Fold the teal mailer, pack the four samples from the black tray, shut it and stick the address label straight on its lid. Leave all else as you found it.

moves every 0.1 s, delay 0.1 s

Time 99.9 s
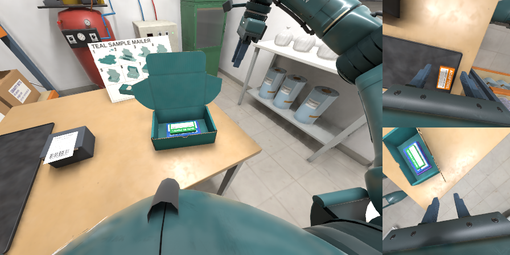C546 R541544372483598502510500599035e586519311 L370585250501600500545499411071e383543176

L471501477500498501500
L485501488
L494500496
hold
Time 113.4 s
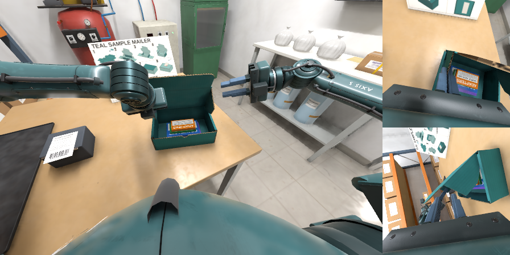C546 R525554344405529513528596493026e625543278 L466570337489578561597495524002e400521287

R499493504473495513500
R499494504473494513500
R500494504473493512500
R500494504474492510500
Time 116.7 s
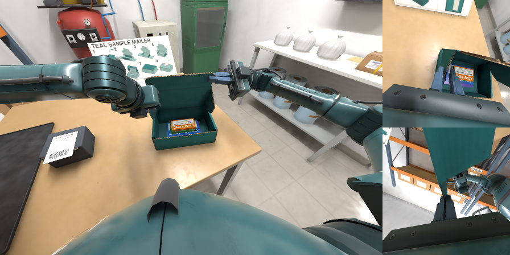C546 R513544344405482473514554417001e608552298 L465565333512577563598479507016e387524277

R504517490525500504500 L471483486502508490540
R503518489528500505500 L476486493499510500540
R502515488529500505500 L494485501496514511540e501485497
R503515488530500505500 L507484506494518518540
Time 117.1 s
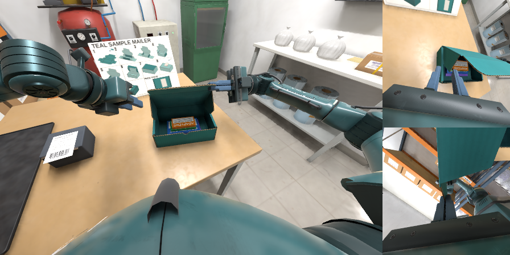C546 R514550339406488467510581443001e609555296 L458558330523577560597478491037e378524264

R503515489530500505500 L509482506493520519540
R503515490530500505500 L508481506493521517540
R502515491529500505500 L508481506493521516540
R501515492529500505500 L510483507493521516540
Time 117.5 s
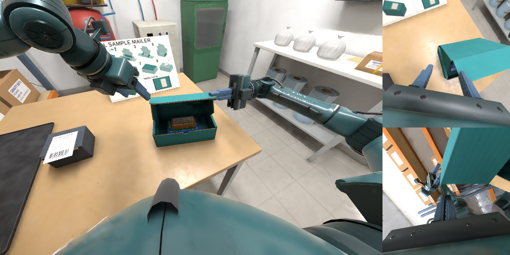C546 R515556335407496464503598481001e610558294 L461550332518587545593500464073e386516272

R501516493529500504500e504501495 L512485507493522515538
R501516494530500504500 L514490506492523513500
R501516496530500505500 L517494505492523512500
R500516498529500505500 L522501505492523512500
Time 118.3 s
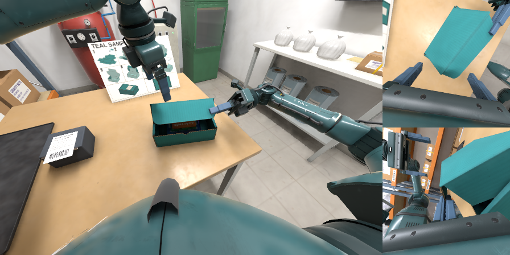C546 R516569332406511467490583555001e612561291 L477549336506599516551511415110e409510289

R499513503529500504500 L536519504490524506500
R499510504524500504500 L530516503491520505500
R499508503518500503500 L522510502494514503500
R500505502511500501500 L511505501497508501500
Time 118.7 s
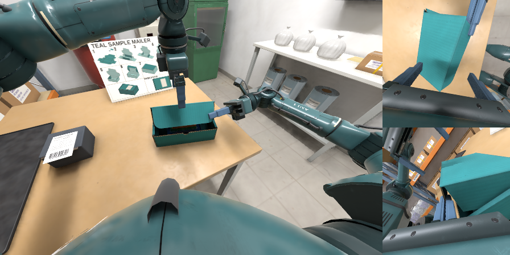C546 R515574333406517472486556581001e612564289 L491556338500600501521501402110e427513296

hold
hold
R500501500501501500500
hold
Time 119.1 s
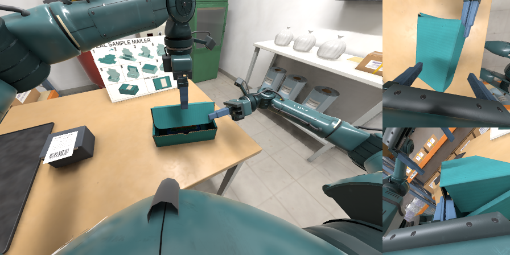C546 R515575333405518473485551585001e613564288 L493557338500600499516499401110e431514297

hold
L500512501
L499525503
L499538506
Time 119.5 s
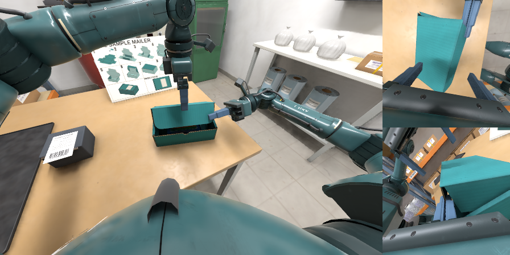C546 R515575333405518474486551585001e613564288 L493560338500600500517500401110e431515298

L500543509e500519505
L501539508
R500500500501500500514 L501528506
R500500500501500500508 L500514503
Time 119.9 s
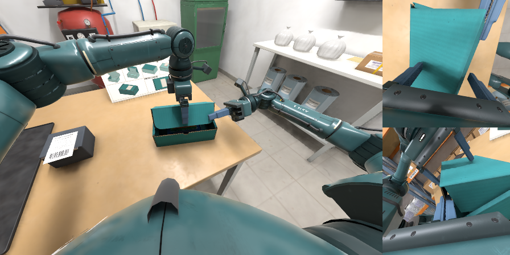C546 R515575333405518474486551585005e613564288 L493577341500600499517499401110e431524300

L500505501
L500502500
R502499501
R511497503
R522495507 L499502500501500500488
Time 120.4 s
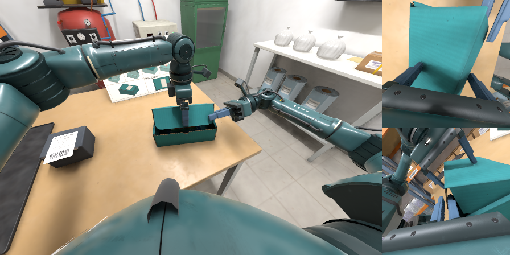C546 R516575333405518474486550585010e613564288 L493578342500600500517499401110e431525300

R529494509 L498506502505500501500
R529492509 L497509503509500502479
R528480508 L496510504510499503500
R525471508e507484499 L498508504509499502493
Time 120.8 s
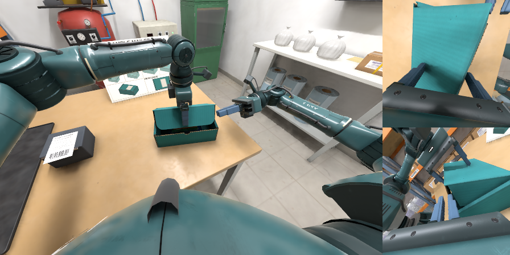C546 R527572337405518474486550585009e616561286 L493579342499600509516509402090e428524300

R519471506 L499506504507500501500
R512480504 L499505501505500501500
R506490501 L500505499504500501500
L500505497
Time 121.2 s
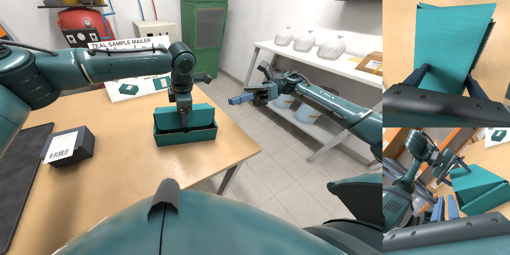C546 R534561339405518474486550585009e618556286 L492581343497598519516519403087e427524299

R500500500 L500505496499500500500
L500506495496500500504
L500507495493500499500
L500506496491500498497
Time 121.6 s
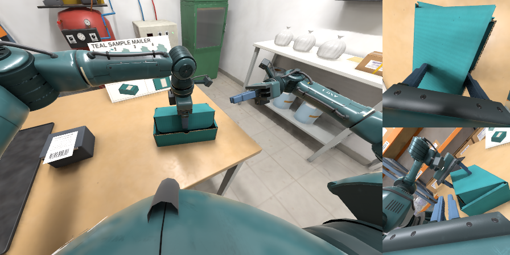C546 R534561339405518474486550585009e618556286 L493583342497598518516518403093e427525299

L500507497490500498500
L500507497490500499520e506505502
L501507495490500499500e506505502
L501506494490500499500e504504501
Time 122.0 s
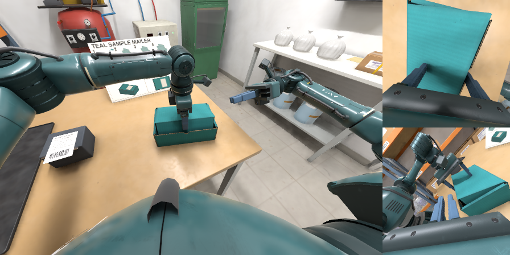C546 R534561339405518474486550585009e618556286 L493584341499600507516507402098e428527300

L501506494e502505501
L500507494
L501508495
L501509497
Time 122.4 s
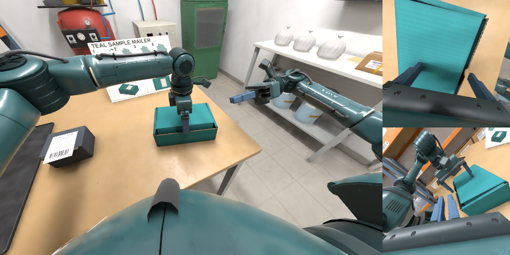C546 R534561339405518474486550585009e618556285 L493586339500600501516501401110e428528300

L501507498
hold
L501502498498500500500
hold
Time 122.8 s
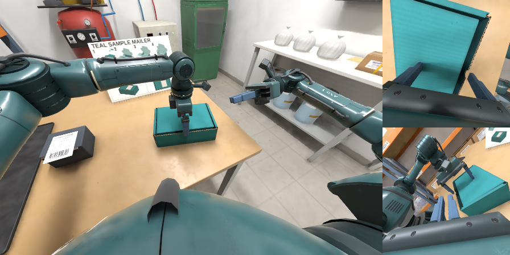C546 R534561339405518474486550585009e618556286 L493587339500600501516501401110e429528300

hold
R501501496510498496500 L501491498
R502502491521495492520 L501479497
R502502488527493490500 L500470498
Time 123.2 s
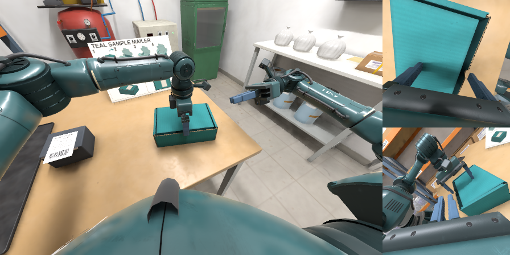C546 R535562338406524474486543589009e619555284 L493585338500600500517500401110e429527300

R501503488527492490500 L496470499501499501500
R502503489525491490500 L477474504512498505500e481476491
R503501489525489489500 L457477508523496511460e467469484
R502501488524488489500 L445477509529495514460
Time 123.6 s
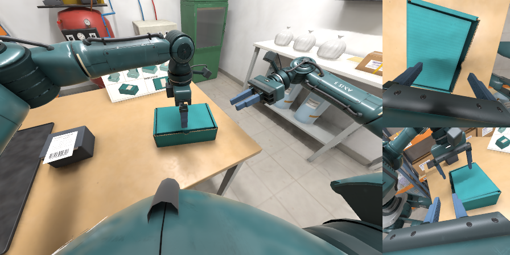C546 R535563333413544476480513597029e620552283 L490575338497600506518507402110e426521298

R501502489523487489500 L445477509530495514460
R502502490522485489500 L445478509531495513460
R503501489522484489500 L444481507531495513460
R503501489521483489500 L443484507531495512460e469489477
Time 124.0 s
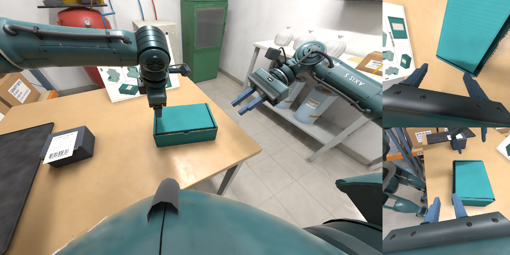C546 R536563329426564479461485591029e621549284 L467565342476585547519551416082e410510289

R502500489519483488500 L443486506531496512460
R502501490518482488500 L445487505531497512461
R503502490517481488500 L449488503530497511500
R504501490516479487500 L461490503525498508500
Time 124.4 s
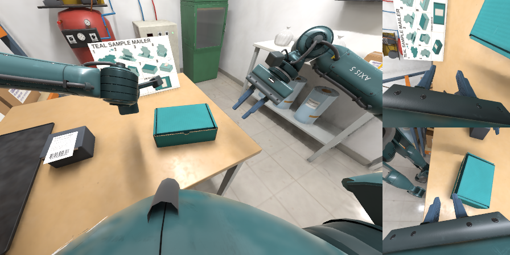C546 R538564324446583485433468567029e619547287 L440559344459546579509588454041e394510278

R505500491515479487500 L473493503518499506500
R505500490514478487500 L486496502
R506500489513478486500 L495499500503500501500
R505499489511477486500e490492513 L500500500
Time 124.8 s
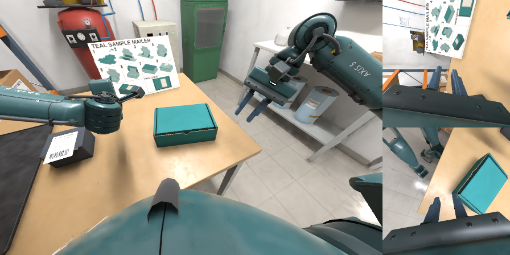C546 R540564320466594491411472536029e616545291 L431557345456525586504596474025e390512275

R504499489510477485500e491486512 Le503497501
R504499489509477485500e493479510
R505499489507477486500e494475507 Le501499500
R504498492504482488500e494478506
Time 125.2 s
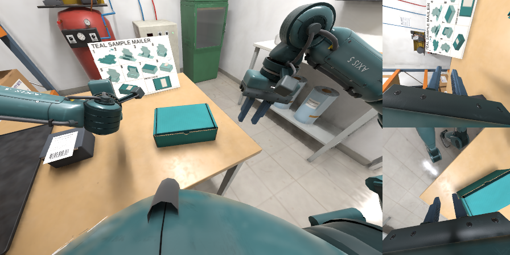C546 R542563315490599497401490501029e613537295 L431557345456525586504596474025e390511275

R502498495503487492500e495483504
R501499497502493496500e497492502
hold
hold
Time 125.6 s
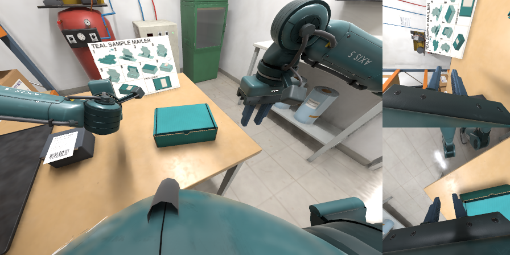C546 R543563313500600501401500484029e611533296 L431557345456525586504596474025e391512275

hold
B500500501
B496496509
B489488525
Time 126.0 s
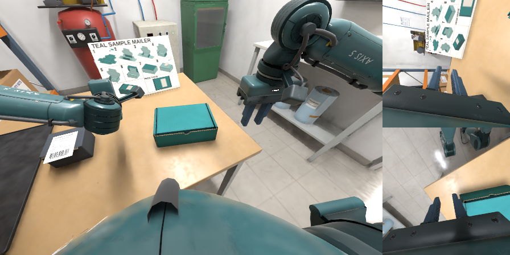C546 R543563313500600500401500484029e612533296 L431557345456525586504596474025e391511275

B482480543
B477474556
B473469565
B472468567
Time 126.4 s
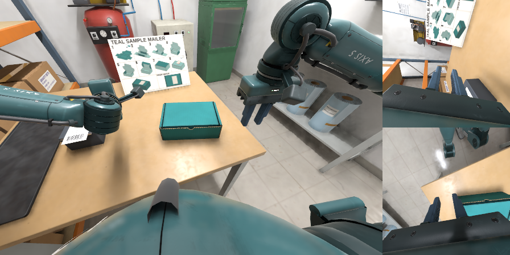C546 R543563313500600500401500485029e612533296 L431557345456525586504596474025e391511275

R501500500 B474469565
B477474556
B483481541
B490489524
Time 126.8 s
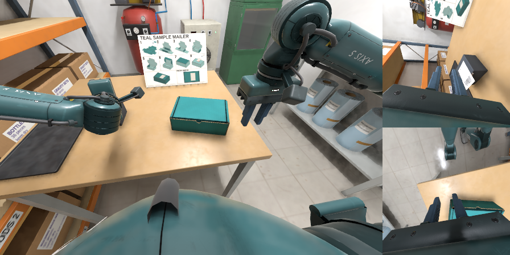C546 R543563313500600500401500485029e611533296 L431557345456525586503596474025e390511278

hold
hold
hold
hold
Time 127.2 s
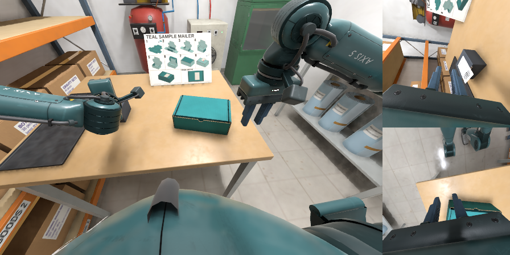C546 R543563313500600500401500485029e612533296 L431557345456525586504596474025e391511275

hold
hold
L492509498498500500500
L484518496497501500500
L474528495495502499500e477520482
